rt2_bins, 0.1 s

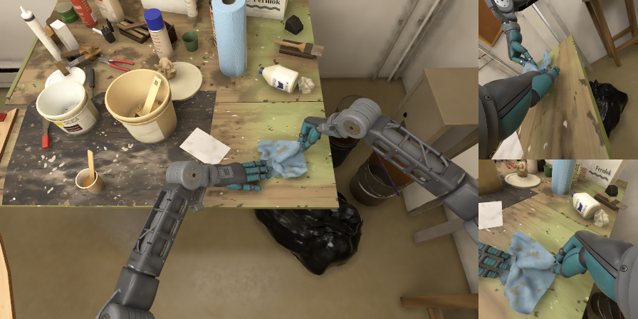R 623 70 833, -30 29 -91, 94 26 -23, 0, tips 18 41 125, 26 49 125, 6 43 123, -10 43 56. L 523 266 769, 15 -12 -98, -27 95 -16, 30, tips 56 -104 74, 26 -143 97, 4 -155 100, -18 -143 100. Base. Camera 193 232 1587, 46 4 -89, 1 -100 -4

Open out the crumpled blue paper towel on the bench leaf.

0 130 125 127 132 132 129 255 128 128 128 128 128 128 128 128 128 128 128 128 128 128 128 128 128 128 214 128 128 128 128 128 128 128 129 128 128 127 127 128 128 128
